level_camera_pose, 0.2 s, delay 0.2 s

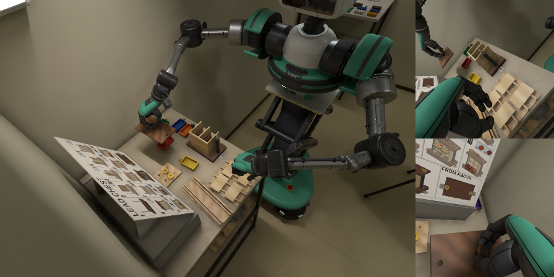R -294 691 651, -1 100 0, -97 -1 -23, 15, tips 16 31 124, 24 61 125, 6 61 125, -10 43 56, -22 41 51. L 69 708 400, -7 100 -5, 58 0 -81, 13, tips 15 -33 124, 24 -61 125, 7 -61 125, -10 -40 66, -21 -39 60. Base. Camera 1672, -7 78 63, 100 9 0
R426673413499600500403499477015t500500500i500500500m500500500r500500500l500500500 L517677350493600495558500419013t500500500i500500500m500500500r500500500l500500500 B500500500

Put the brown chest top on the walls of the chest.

R438672413500600500402500480001t500516495i499493498m500491496r500499500l501499501 Li501499500
